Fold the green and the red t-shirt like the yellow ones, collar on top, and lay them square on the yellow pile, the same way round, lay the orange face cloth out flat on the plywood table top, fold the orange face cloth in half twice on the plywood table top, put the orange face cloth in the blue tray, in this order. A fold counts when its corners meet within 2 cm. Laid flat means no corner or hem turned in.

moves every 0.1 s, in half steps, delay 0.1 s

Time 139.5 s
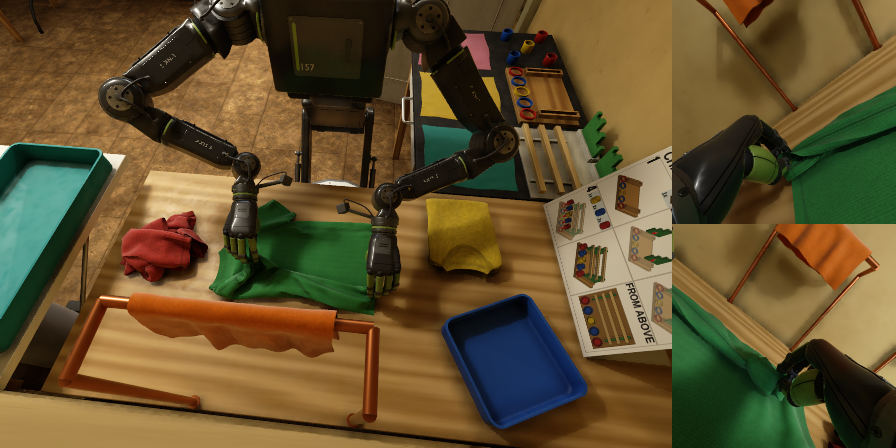C559 R449688341500586450501450414000t514547621i525554625m503558625r487550622l472552609e383624407 L523693321496589454509546588000t515456622i519442625m504446623r487448622l473446609e597648397

R499454470504498501500 L500484490504500501500
R500456466504498501500 L501484488504500501500
R499460460506498499500e503464485 L501486488506500499500
R499464457507498500500e507466483 L499486487506500499500
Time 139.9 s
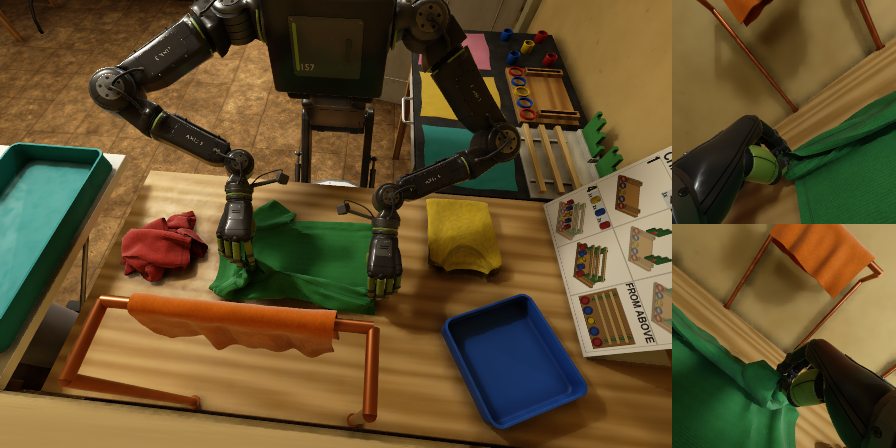C559 R449679333501588453502453412000t514547621i525554625m503558625r487550622l472552609e383617405 L523690318496590457509543590000t515456622i519442625m504446623r487448622l473446609e596646394

R497472456506496502500e510468483 L499488487506500499500
R498476454507496500500 L498490486506500499500
R498482452507498500500 L499492484507500500500
R499484450507498500500 L499494484508500499500
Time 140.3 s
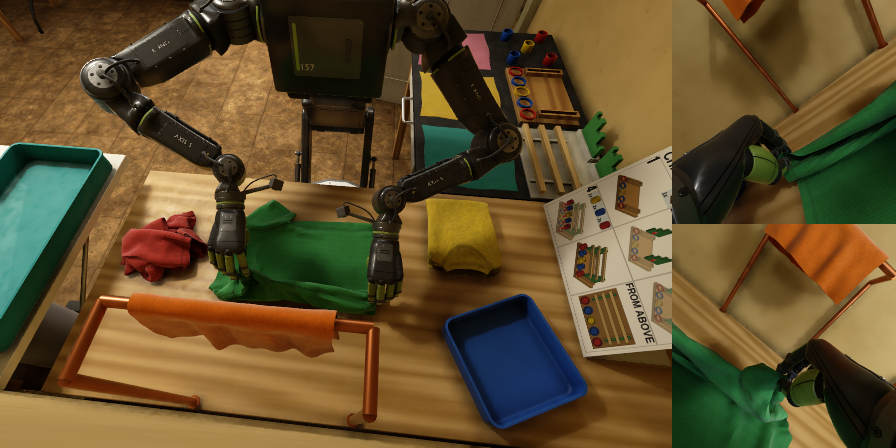C559 R449674323502591459505459409000t514547621i525554625m503558625r487550622l472552609e385611401 L523688315496592461509539592000t515456622i519442625m504446623r487448622l473446609e595644392

R498486447509498501500 L499494484508500499500
R495488445509498501500 L499494484508500499500
R496492448509498501500e530480472 L498492482510500500500
R498494452507498500500e533478472 L498494482510500500500e491494489
